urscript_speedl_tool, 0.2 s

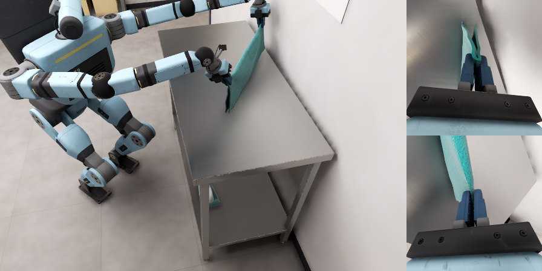R 96 795 1059, 57 80 19, 80 -50 -32, 5. L 304 804 1565, 20 98 -5, 91 -20 -37, 7. Camera 1887, -1 73 68, 100 1 0

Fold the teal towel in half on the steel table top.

speedl(in_tool([-0.002, 0.000, -0.001, 0.00, 0.00, 0.00]), a=5) # right
rq_move(243) # right
speedl(in_tool([-0.003, 0.003, 0.002, -0.02, 0.01, 0.02]), a=5) # left
rq_move(241) # left
